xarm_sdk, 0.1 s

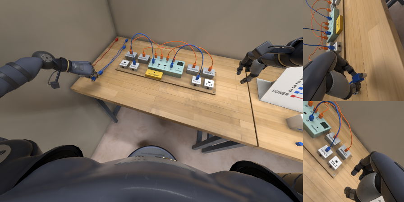R 439 -321 993, 0 -8 -100, 100 0 0, 17, tips 15 24 124, 15 69 125, 7 43 74, -10 40 66, -21 39 60. L 537 390 822, 41 8 -91, -19 98 0, 4, tips 15 -34 124, 15 -61 125, 7 -44 64, -10 -41 57, -21 -40 52. Base. Camera 117 6 1298, 51 4 -86, 8 -100 0
right.set_servo_cartesian([439.0, -321.1, 992.9, -180.0, 4.8, 89.8])
right.set_gripper_position(149)
right.move_thumb(15.0, 24.4, 124.1)
right.move_index(15.0, 69.3, 125.4)
right.move_middle(6.6, 43.2, 74.1)
right.move_ring(-9.7, 40.1, 66.0)
right.move_little(-21.4, 39.0, 59.5)
left.set_servo_cartesian([537.2, 390.4, 822.2, 179.8, 24.8, -168.9])
left.set_gripper_position(31)
left.move_thumb(15.0, -34.2, 124.1)
left.move_index(15.4, -61.2, 125.3)
left.move_middle(6.8, -44.3, 64.2)
left.move_ring(-9.6, -41.2, 57.1)
left.move_little(-21.3, -40.0, 52.0)
base.move(0.0, 0.0, 0.0)

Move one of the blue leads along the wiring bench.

right.set_servo_cartesian([439.2, -321.0, 992.9, -180.0, 4.8, 89.8])
right.set_gripper_position(150)
right.move_thumb(14.4, 24.0, 124.2)
right.move_index(14.8, 69.0, 125.3)
right.move_middle(6.5, 43.3, 74.4)
right.move_ring(-9.7, 40.1, 65.9)
right.move_little(-20.7, 39.1, 58.9)
left.set_servo_cartesian([524.4, 393.7, 872.6, 179.8, 24.7, -168.7])
left.set_gripper_position(0)
left.move_thumb(15.1, -42.2, 121.7)
left.move_index(16.7, -53.0, 122.9)
left.move_middle(6.8, -45.3, 63.3)
left.move_ring(-10.6, -42.1, 56.4)
left.move_little(-21.2, -40.9, 51.1)
